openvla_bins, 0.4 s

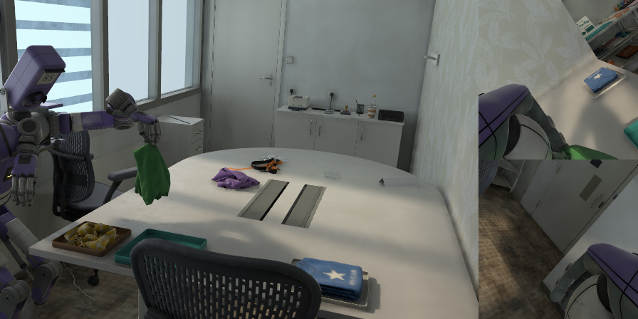R -625 121 1433, -3 99 12, 20 12 -97, 27, tips 15 26 124, 21 68 125, 4 67 125, -13 69 122. L -340 -64 1880, 24 96 17, -93 17 34, 0, tips 16 -36 125, 20 -50 126, 8 -49 126, -13 -47 122. Base. Camera 782, 6 -96 -26

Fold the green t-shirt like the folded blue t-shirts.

128 128 128 128 128 128 71 128 128 128 128 128 128 128 128 128 128 128 128 128 128 128 128 128 128 0 128 128 128 128 128 128 128 128 128 128 128 128 128 128 128
